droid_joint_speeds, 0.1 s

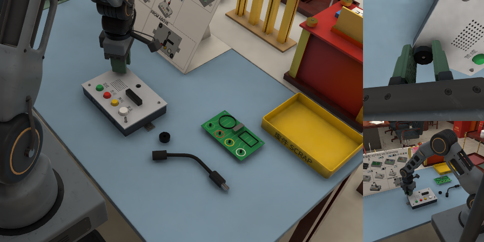R joints -32 40 102 0 38 83, 453 245 55, 0 0 -100, -78 -63 0, 27. Torso joints 505. Base. Camera 10 -482 787, 45 48 -75, 76 -65 4

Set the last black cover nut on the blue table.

[0.00, 0.00, -0.01, 0.00, 0.00, -1.00, 1.00, 0.000, 0.000, 0.000, 0.00]
